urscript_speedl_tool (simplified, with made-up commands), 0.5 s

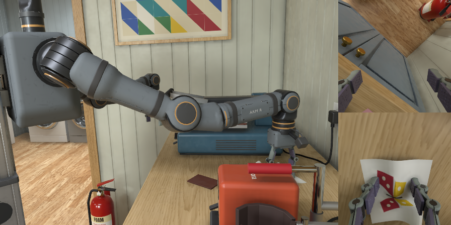R 329 382 808, 0 100 0, -98 0 -19, 55. L -94 359 1425, 0 100 0, -60 0 80, 106. Camera 400, -1 21 98, 100 5 0

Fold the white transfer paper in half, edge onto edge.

right: speedl(in_tool([0.000, 0.000, -0.002, 0.02, -0.01, 0.00]), a=5)
right: rq_move(125)
left: speedl(in_tool([0.000, 0.000, 0.000, 0.00, 0.00, 0.00]), a=5)
left: rq_move(0)
